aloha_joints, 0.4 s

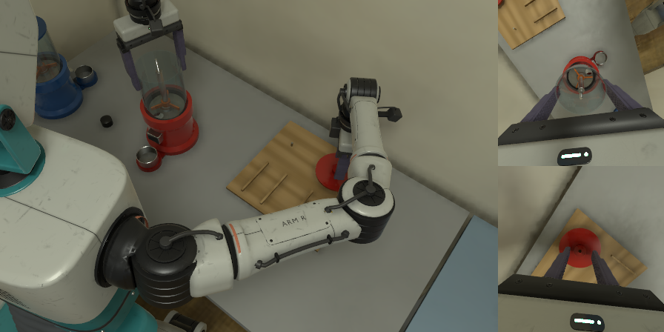R joints 79 51 -88 67 -94 81 93, 549 -403 55, 0 0 -100, -97 -22 0, 54. L joints 109 14 -103 75 -70 88 -66, 514 54 232, 0 0 -100, -82 57 0, 108. Torso joints 357. Base. Camera -126 -434 996, 52 21 -83, 37 -93 0
[1.901, 0.251, -1.790, 1.312, -1.228, 1.528, -1.157, 0.84, 1.375, 0.883, -1.536, 1.164, -1.637, 1.412, 1.630, 0.42, 0.357, 0.000, 0.000, 0.000]

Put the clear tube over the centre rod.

[1.889, 0.252, -1.795, 1.316, -1.236, 1.516, -1.156, 0.76, 1.375, 0.882, -1.536, 1.162, -1.636, 1.412, 1.629, 0.42, 0.357, 0.000, 0.000, 0.000]
